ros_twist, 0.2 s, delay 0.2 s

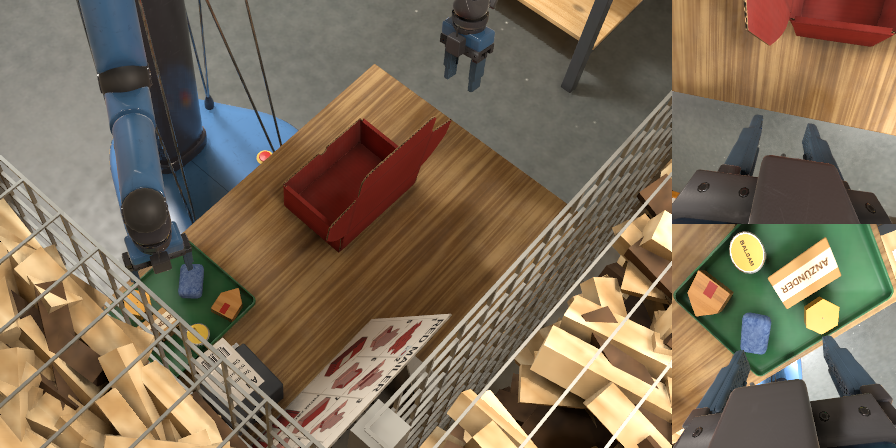R 402 -434 878, 0 0 -100, -44 -90 -1, 89. L 562 242 970, 20 -18 -96, -98 3 -21, 50. Base. Camera 1129 -846 2503, -30 38 -87, 74 67 4

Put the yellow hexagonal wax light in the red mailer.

right_twist: {linear: {x: -0.017, y: -0.067, z: -0.006}, angular: {x: 0.00, y: -0.02, z: -0.06}}
right_gripper: {position: 0.089}
left_twist: {linear: {x: 0.000, y: 0.000, z: 0.000}, angular: {x: 0.00, y: 0.00, z: 0.00}}
left_gripper: {position: 0.050}
cmd_vel: {linear: {x: 0.000, y: 0.000}, angular: {z: 0.00}}
